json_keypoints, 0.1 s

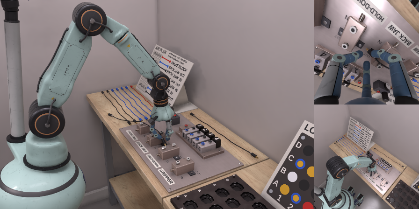R 400 -125 61, 7 -6 -100, 9 99 -5, 25, tips 0 -19 147, 18 11 146, -18 10 147. Camera -279 -1015 755, 53 73 -44, 81 -59 -2
{"arm": {"points": [391.7, -117.3, 180.8, 398.5, -146.8, 62.6, 402.3, -102.5, 60.1], "thumb": [0.0, -18.9, 146.5], "index": [18.4, 10.8, 146.4], "middle": [-17.8, 10.3, 146.6]}}

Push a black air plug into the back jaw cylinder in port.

{"arm": {"points": [391.0, -115.6, 166.5, 397.4, -142.6, 47.6, 402.1, -98.3, 46.2], "thumb": [0.0, -19.5, 146.9], "index": [18.5, 10.9, 146.4], "middle": [-17.5, 10.5, 146.9]}}
